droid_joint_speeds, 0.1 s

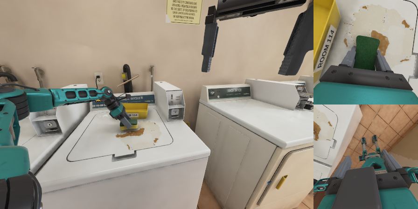R joints 135 1 -81 64 -51 115 -104, 345 36 1268, 0 0 -100, 0 -100 0, 94. L joints -35 102 25 83 -55 62 -54, 470 477 951, 35 -35 -87, -70 -71 0, 55. Torso joints 156. Camera 118 51 1270, 78 52 -36, 55 -83 0

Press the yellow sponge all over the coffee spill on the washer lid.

[0.00, 0.00, 0.00, 0.00, 0.00, 0.00, 0.00, 0.00, 0.69, -0.59, -0.14, 0.51, -0.73, 0.36, 0.46, 0.43, 0.000]
